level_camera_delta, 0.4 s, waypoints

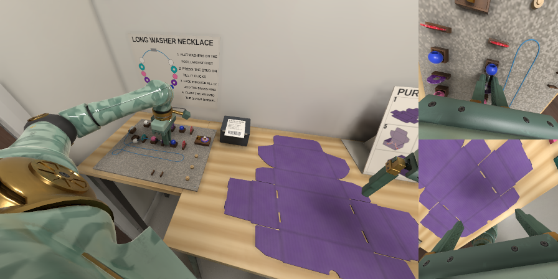R 366 276 119, 0 100 0, 79 0 -62, 110. L -176 426 468, -7 100 2, -22 0 -97, 13. Base. Head 38 42. Camera 452, 0 67 74, 100 0 0

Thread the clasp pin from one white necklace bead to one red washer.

R500500500 L495501501501500503500 B500500500
